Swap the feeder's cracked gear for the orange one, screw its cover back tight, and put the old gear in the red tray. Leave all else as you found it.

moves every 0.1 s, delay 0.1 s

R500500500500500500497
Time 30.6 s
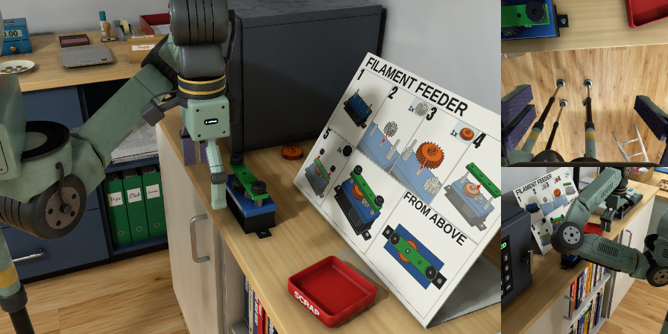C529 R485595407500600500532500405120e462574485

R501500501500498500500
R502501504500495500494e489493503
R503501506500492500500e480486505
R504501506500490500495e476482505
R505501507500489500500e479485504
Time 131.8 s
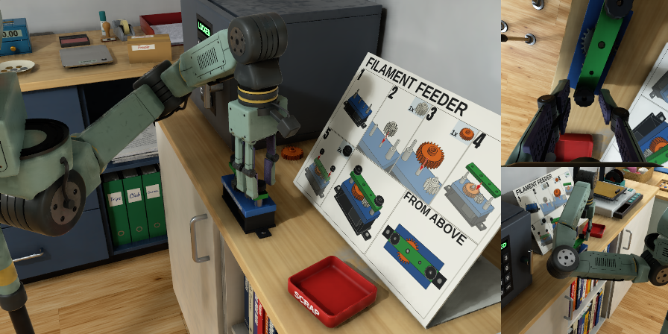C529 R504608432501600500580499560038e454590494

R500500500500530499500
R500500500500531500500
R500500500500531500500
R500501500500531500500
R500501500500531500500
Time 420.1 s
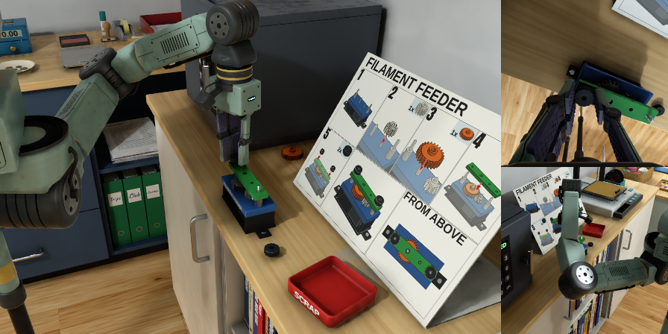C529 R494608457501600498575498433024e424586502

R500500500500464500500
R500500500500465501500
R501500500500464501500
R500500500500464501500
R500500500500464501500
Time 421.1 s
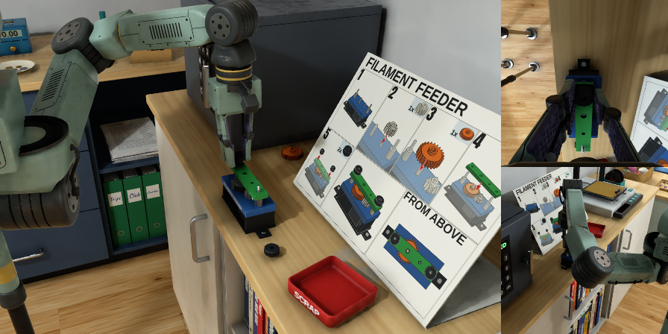C529 R494608457502600499592499539024e415570497

R500500500500500500500
hold
R500499500
hold
R500500500
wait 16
R500500500500500500514
hold
hold
hold
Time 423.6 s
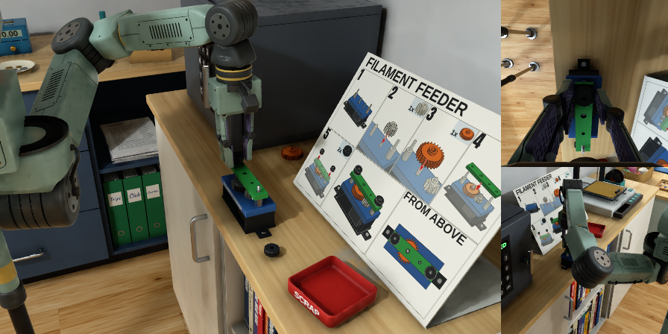C529 R494608457502600499592499539033e415570497

hold
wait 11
R500500500499500501500
hold
hold
R499500499500500501500
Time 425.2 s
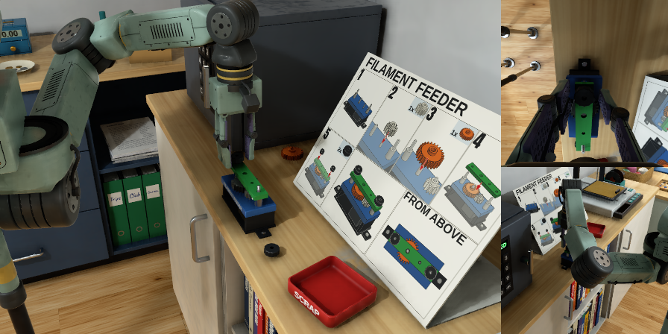C529 R494608457501600498592500539038e415570497

hold
R500500500
hold
hold
R500500500500502500500
R500500500500513500500
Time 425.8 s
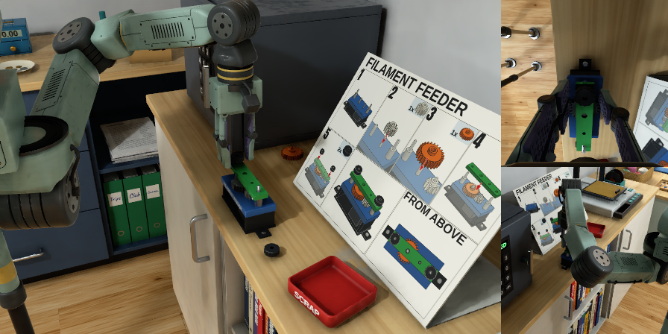C529 R494608457500600498592501539038e416570497

R500500500500525499500
R500500500500530499500
R500500500500530500500
R501500500500531500500
R501500500500531499500
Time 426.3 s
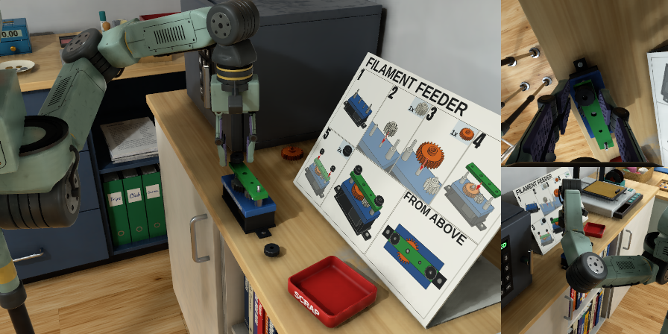C529 R494608457500600498600500498038e419576500

R500500500500530499500
R499501500501531500500
R500500500501531500500
R500500500500530500500
R500500501500530500500
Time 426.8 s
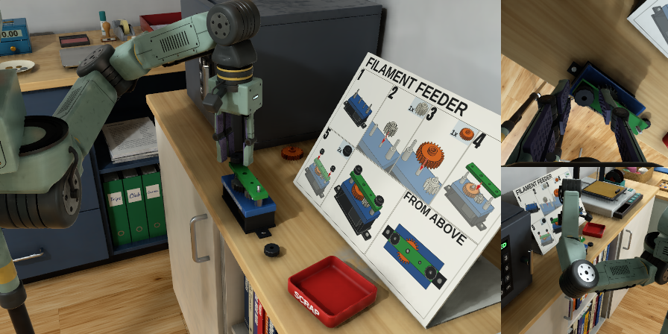C529 R494608457500600499582499443038e424585501

R501500501500531500500
R501500500500531499500
R500500499500531499500
R499500499501530500500
R500500500501531500500
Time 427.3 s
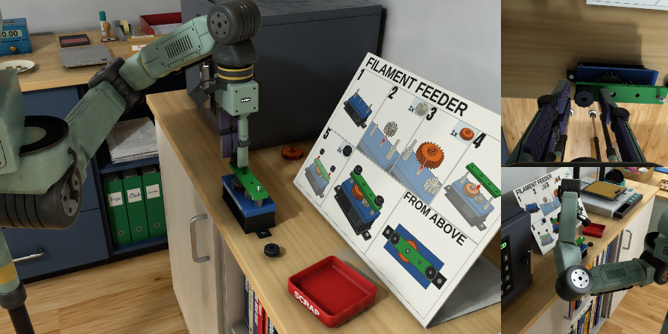C529 R494608457501600498537498407038e428591502

R500500500500531500500
R500500500500528499500
R499500500500518499500
hold
hold
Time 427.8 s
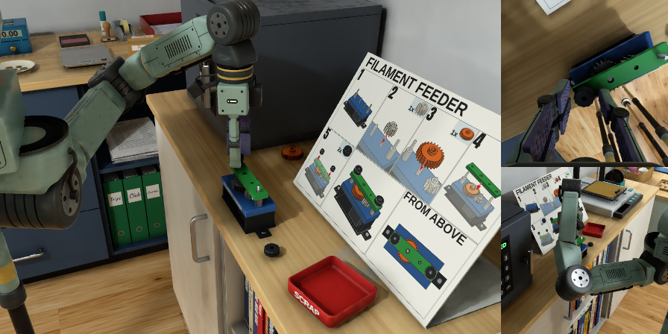C529 R494608457501600499488499401038e428591502

hold
hold
R501500501
hold
R500500500
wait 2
R500500500500500500462
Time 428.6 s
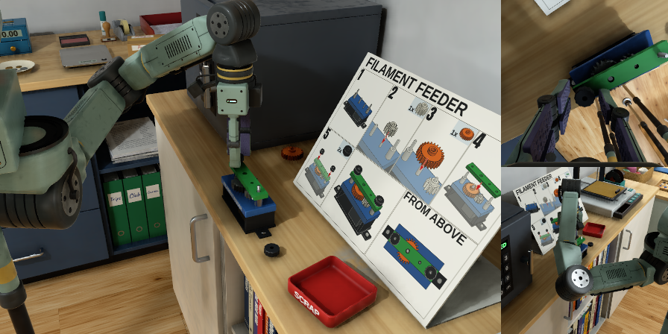C529 R494608457501600498488499401038e428591502

hold
hold
hold
hold
hold
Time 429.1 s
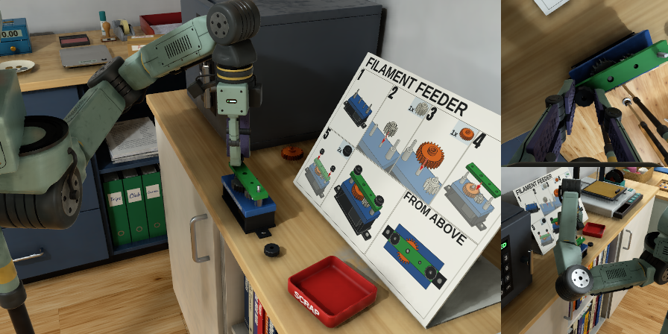C529 R494608457501600498488498401024e428591502

hold
hold
hold
hold
R500500500
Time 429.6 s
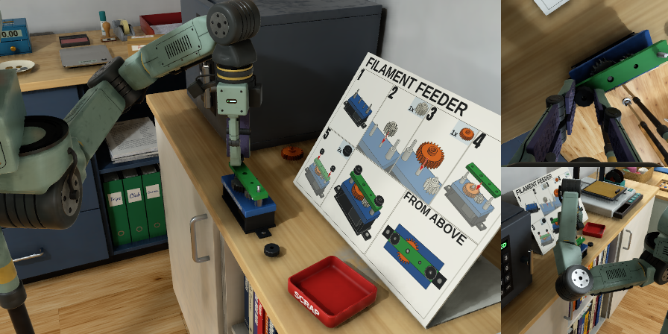C529 R494608457501600498488498401024e428591502

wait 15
R500500500500492501500
R500500500500477501500
R500500500500467501500
R500500500500464501500
R500500500500463501500
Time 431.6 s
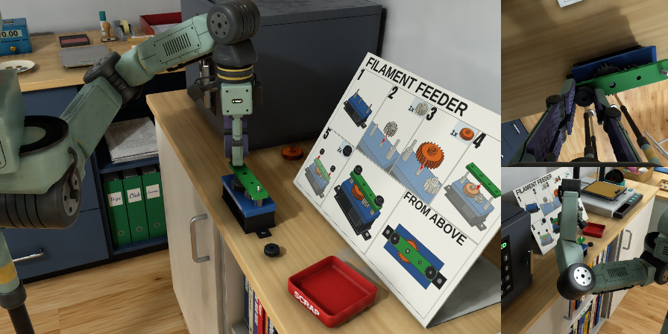C529 R494608457500600498517498401024e426588502

R500500500500462501500
R500500500500462501500
R500500500500463501500
R500500500499463501500
R500500500499463501500
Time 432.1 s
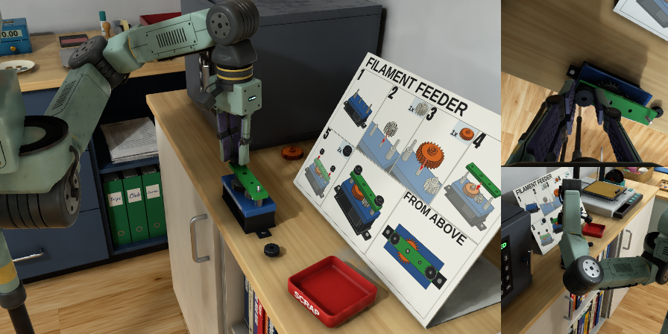C529 R494608457501600499577498436024e420579500

R500500500500463501500
R500500500500464501500
R500500500500464502500
R500500500500500500500
hold
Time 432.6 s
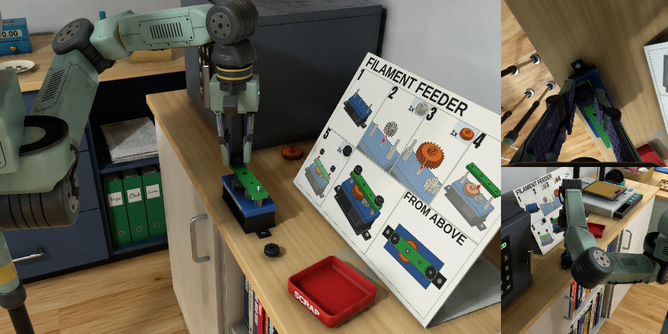C529 R494608457501600499600499499024e415569497

hold
hold
hold
R500500500500500500514
hold
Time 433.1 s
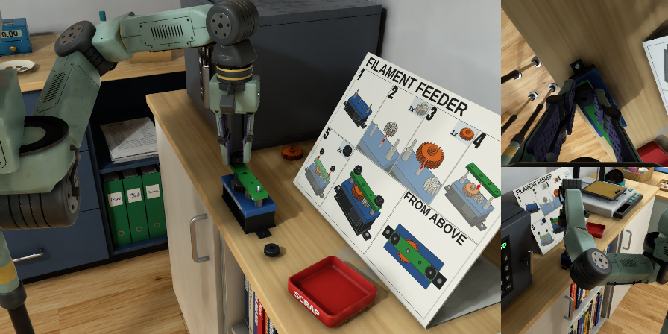C529 R494608457501600499599499486024e416571498

hold
hold
hold
hold
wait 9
Re508514505
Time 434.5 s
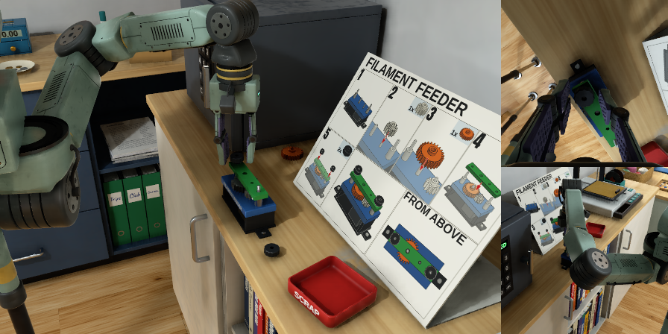C529 R494608457501600499599499486038e416571498

Re515528509
Re519532509
Re519531507
Re518527504
hold
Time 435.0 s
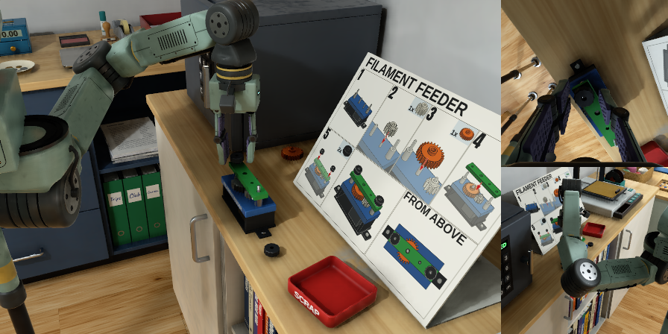C529 R494608457501600498599498486038e423584501

hold
hold
hold
hold
R500500500500507500500
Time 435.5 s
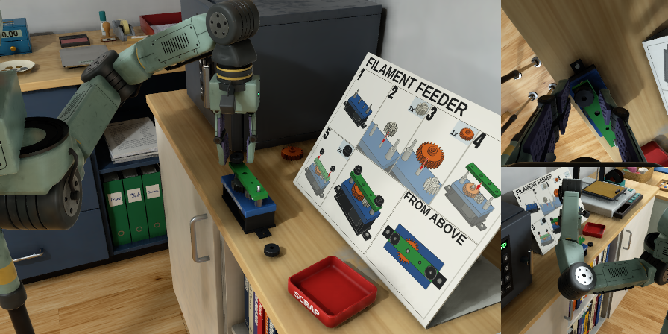C529 R494608457501600499599499486038e425587502

R500500500500519500500
R500500500500527499500
R500500500500530499500
R500500500500531500500
R500500500500530500500
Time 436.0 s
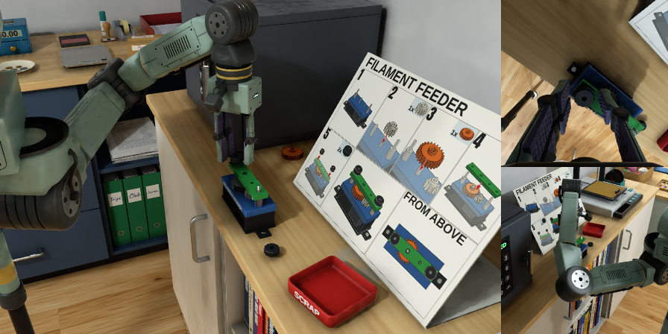C529 R494608457502600498585498447038e428592502

R500500500500529500500
R500500500500530499500
R500500499500530499500
R500500499500524500500
R500500500501511500500
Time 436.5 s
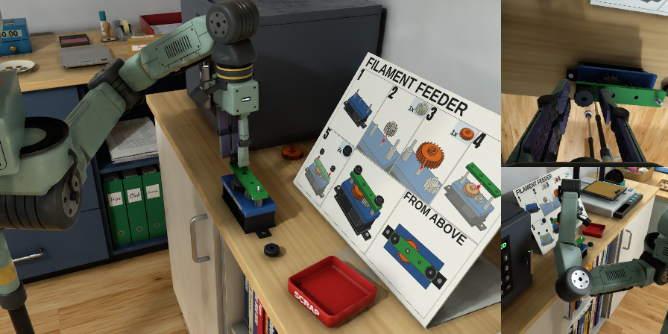C529 R494608457501600497544497410038e428592502

hold
hold
R499500500
hold
hold
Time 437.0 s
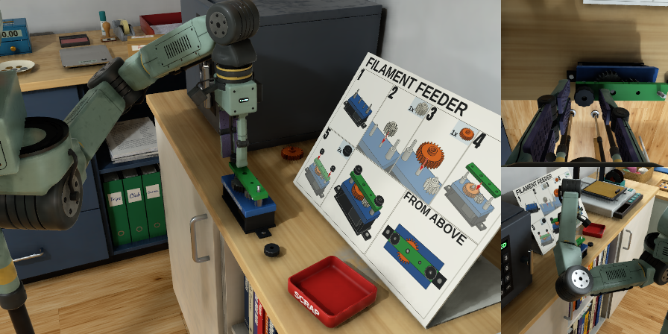C529 R494608457501600498539498408038e428592502

hold
R500500500500500500462
hold
hold
hold
hold
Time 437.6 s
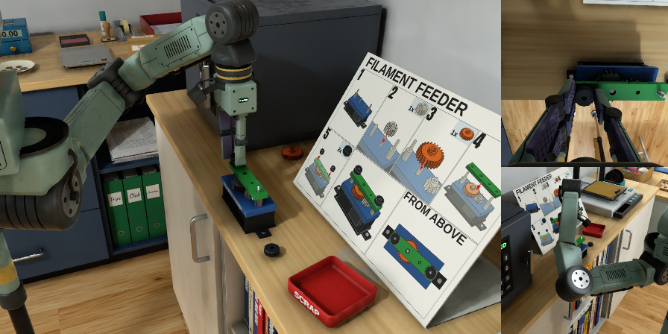C529 R494608457501600498539498408025e428592502

hold
hold
hold
hold
hold
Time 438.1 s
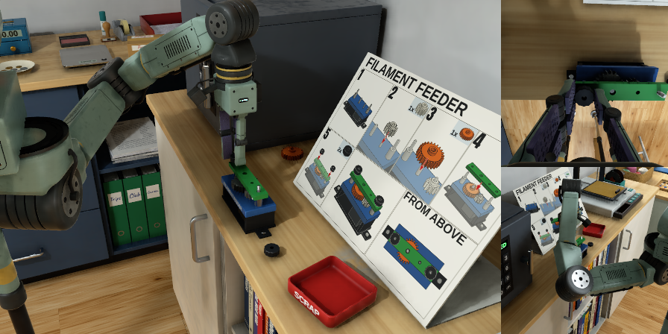C529 R494608457501600498539498408024e428592502

hold
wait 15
R500500501500492500500
R500500500500478500500
R500500500500468501500
R500500500500466501500
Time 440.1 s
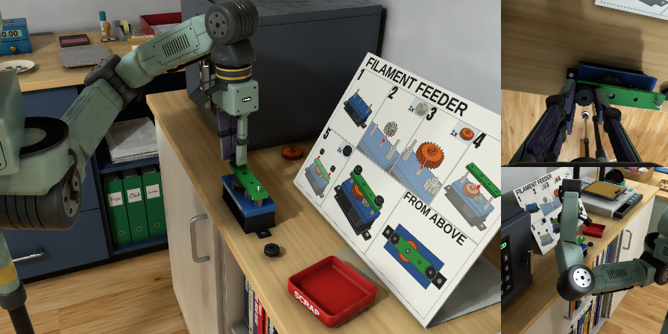C529 R494608457501600498558498418024e426590502

R500500500500465501500
R500500500500465501500
R500500500500465501500
R500500501500465501500
R501500500500465501500
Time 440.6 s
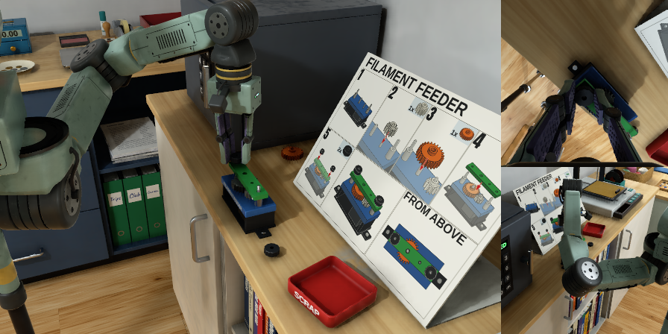C529 R494608457502600499596498471024e421581501

R501500500500465501500
R501500500499465501500
R500500500499465501500
R500500500500473501500
R500500500500487501500
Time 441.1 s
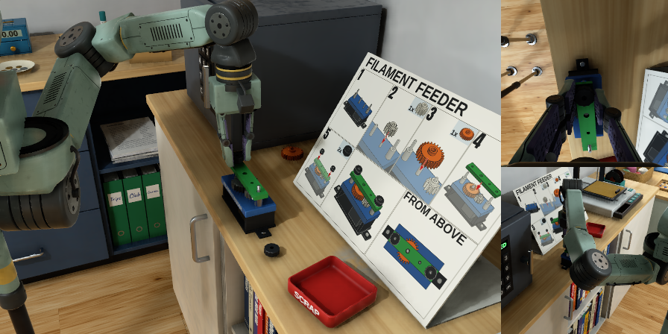C529 R494608457502600499594499534024e416572498

hold
hold
R500500500500500500500
hold
R500499500
hold
R500500500
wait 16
R500500500500500500514
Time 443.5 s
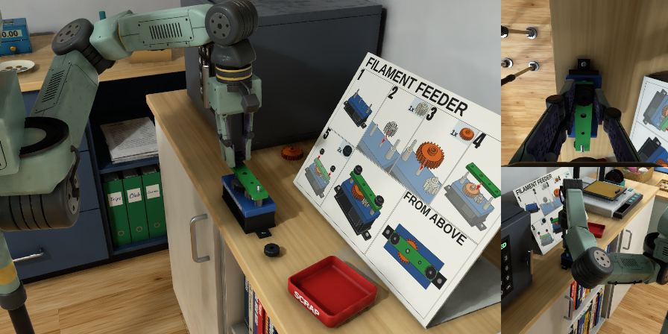C529 R494608457502600499592498540024e415570497

hold
hold
hold
hold
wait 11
R500500500499500501500
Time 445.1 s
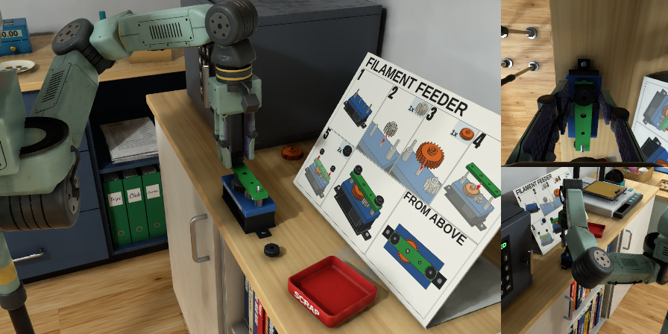C529 R494608457502600499592498540038e415570497

hold
hold
R500500499500500501500
hold
hold
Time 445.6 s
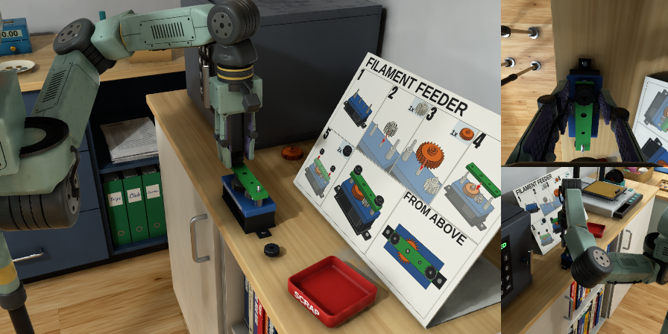C529 R494608457500600499592500540038e416570497

hold
R500500500500507500500
R500500501500519500500
R499500501500528499500
R500500500500531499500
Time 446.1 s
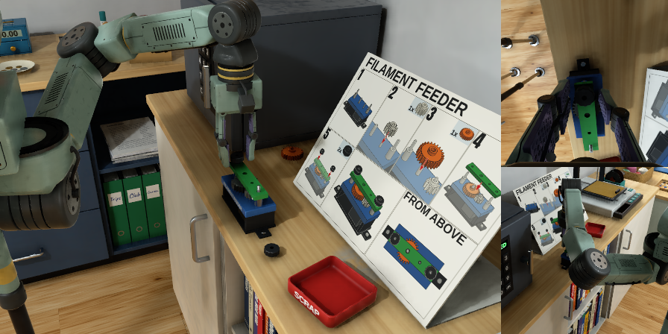C529 R494608457500600498597500522038e417572498

R500501500500532500500
R500500500500530500500
R500500500500530500500
R500500500500531500500
R501500500500531499500
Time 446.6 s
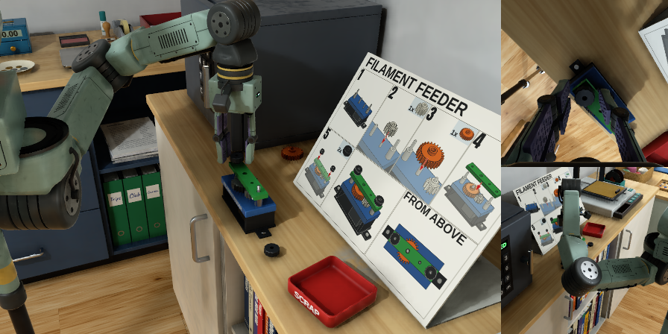C529 R494608457500600498593499464038e422581501

R501500500500531499500
R500500500501530500500
R500501500501530500500
R499501500500531500500
R499500500500530500500
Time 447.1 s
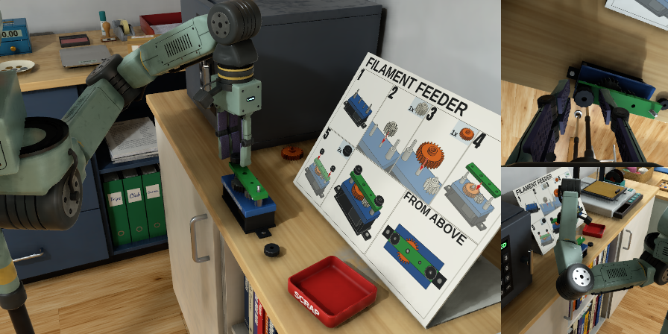C529 R494608457500600498559499419038e427590502

R500500500500531499500
R500500500500531499500
R500500500500531500500
R499500500500531500500
R500500499500524500500
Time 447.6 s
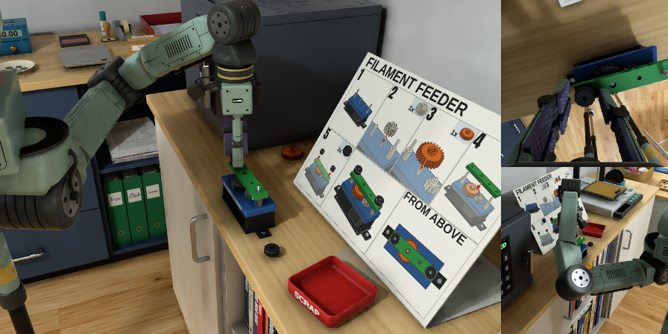C529 R494608457500600498504498400038e428591502

R500500500500511499500
hold
R500500500500500500500
hold
hold
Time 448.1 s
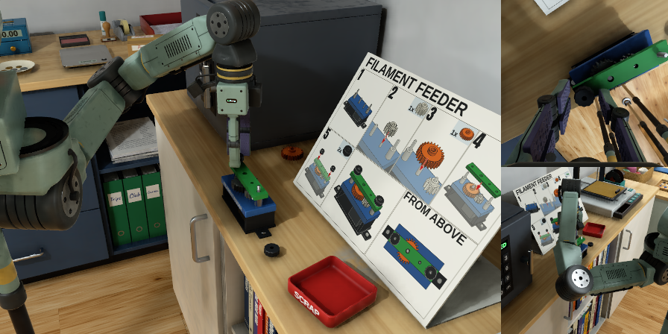C529 R494608457500600498488498401038e428591502

hold
hold
R500500500500500500462
hold
hold
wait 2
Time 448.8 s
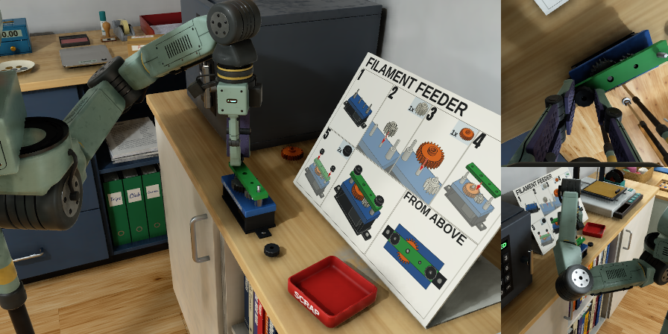C529 R494608457500600498488498401025e428591502

hold
hold
hold
hold
hold
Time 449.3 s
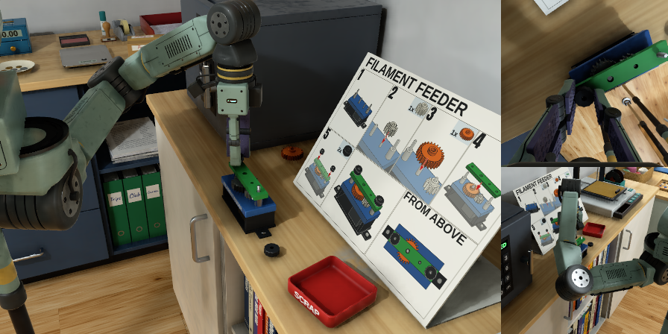C529 R494608457500600498488498401024e428591502

hold
hold
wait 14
R500500500500491500500
R500500500500477500500
R500500500500467501500
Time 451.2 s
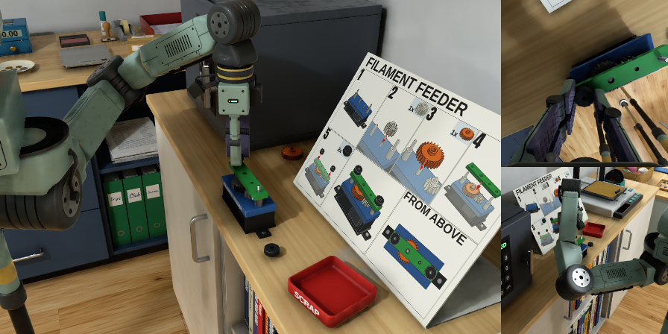C529 R494608457500600498498498400024e428590502

R500500500500464501500
R500500500500462501500
R500500500500463501500
R500500500500462501500
R500500500500462501500
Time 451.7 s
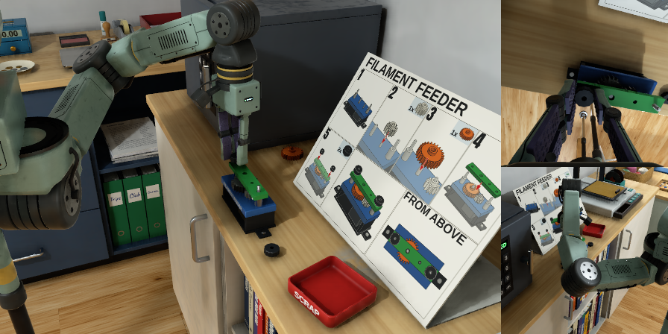C529 R494608457501600499562498421024e422582501

R500500500499463501500
R500500500499463501500
R500500500500464501500
R500500500500463501500
R500500500500462501500
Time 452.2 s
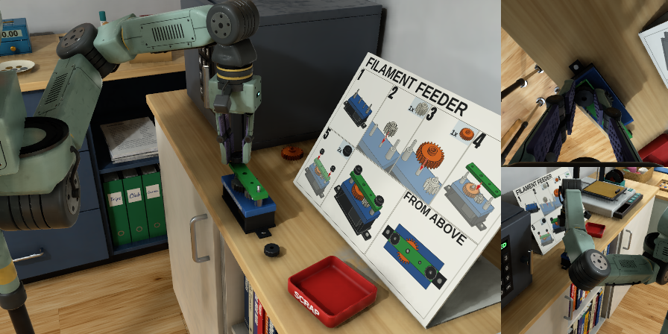C529 R494608457501600499598499479024e417573498

R500500500500500500500
hold
hold
hold
hold
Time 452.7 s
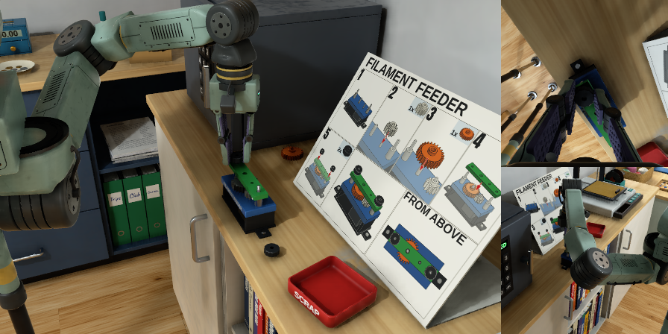C529 R494608457501600499599499487024e416571497

R500500500500500500514
hold
hold
hold
hold
hold
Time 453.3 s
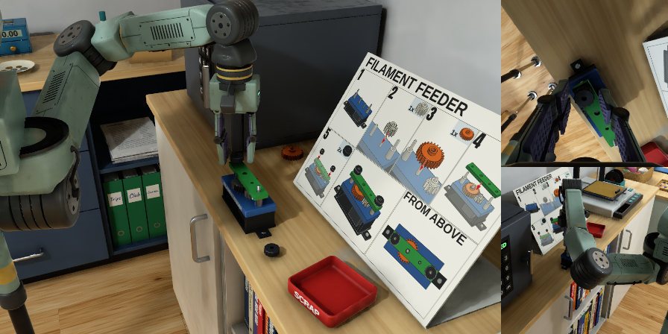C529 R494608457501600499599499487038e416571497

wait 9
Re508514505
Re515527509
Re519533510
Re519531507
Re517526505
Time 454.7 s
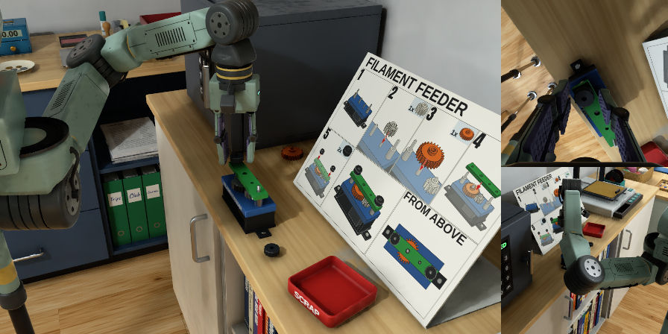C529 R494608457501600498599498487038e421580500

hold
hold
hold
hold
R500500500500502500500
